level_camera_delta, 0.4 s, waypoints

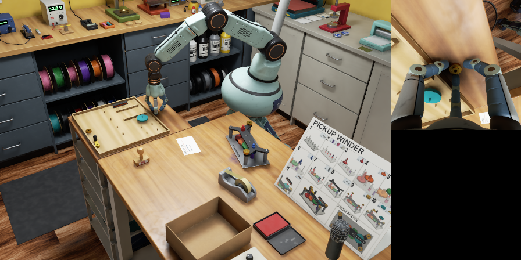R -185 1006 1662, 2 100 0, 89 -1 -46, 32, tips 0 -24 146, 21 12 147, -21 12 147. Base. Camera 1824, 0 56 83, 100 -1 0

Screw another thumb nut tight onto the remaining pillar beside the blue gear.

R500500500500500500487t500507500i494497500m505498500 B500500500
